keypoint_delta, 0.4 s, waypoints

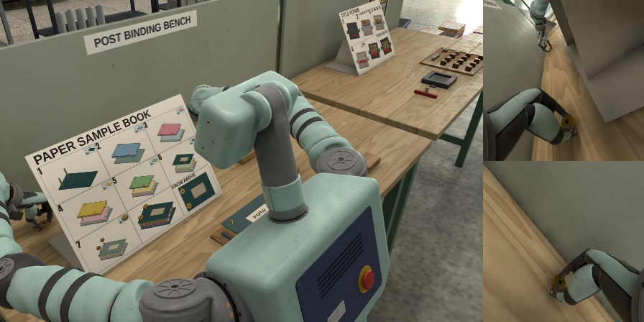R -196 696 1184, 0 100 0, -81 0 59, 9, tips 13 24 104, 13 55 105, 5 37 56. L -493 697 767, 0 100 0, -40 0 -92, 10, tips 13 -23 104, 13 -54 105, 5 -37 56. Base. Camera 711, 1 55 84, 100 -1 0

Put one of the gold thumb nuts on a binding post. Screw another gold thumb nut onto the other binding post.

R503469497492499505507499494t501510497i501491497m500500498 L492473490506500508497500490t501490497i502511497m500500498 B500500500
